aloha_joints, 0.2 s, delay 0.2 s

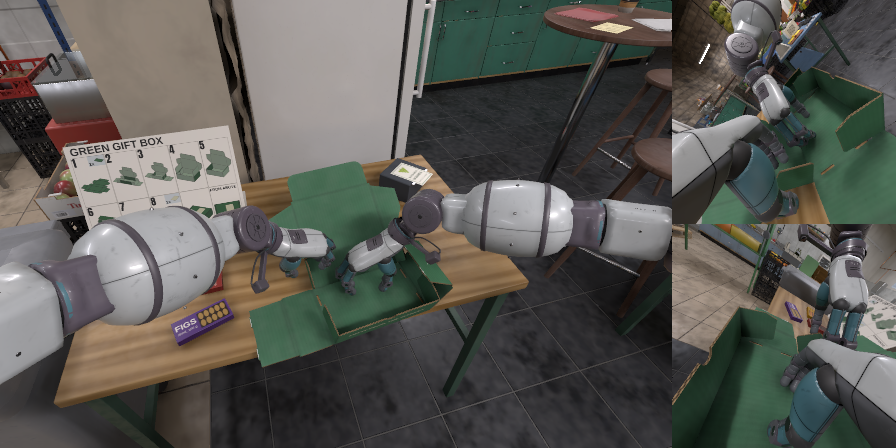R joints 83 32 -85 81 91 -46 -37, 732 -5 802, 0 0 -100, 23 97 0, 56, tips 22 18 153, 29 93 154, 6 95 154. L joints 103 43 -111 86 116 -25 -64, 781 128 866, 30 -3 -95, -13 99 -7, 49, tips 21 -23 153, 29 -92 155, 6 -93 154. Torso joints 508. Base. Camera 243 205 1505, 71 -20 -68, -28 -96 -1
[1.794, 0.743, -1.935, 1.508, 2.027, -0.440, -1.124, 0.41, 0.021, -0.023, 0.153, 0.029, -0.092, 0.155, 0.006, -0.093, 0.154, 1.440, 0.551, -1.485, 1.406, 1.591, -0.797, -0.649, 0.47, 0.022, 0.018, 0.153, 0.029, 0.093, 0.154, 0.006, 0.095, 0.154, 0.508, 0.000, 0.000, 0.000]

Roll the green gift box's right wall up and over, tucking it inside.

[1.788, 0.739, -1.926, 1.497, 2.027, -0.441, -1.132, 0.41, 0.022, -0.023, 0.153, 0.029, -0.093, 0.155, 0.006, -0.093, 0.155, 1.409, 0.548, -1.477, 1.381, 1.610, -0.771, -0.702, 0.34, 0.022, 0.026, 0.153, 0.030, 0.093, 0.154, 0.006, 0.094, 0.154, 0.507, 0.000, 0.000, 0.000]
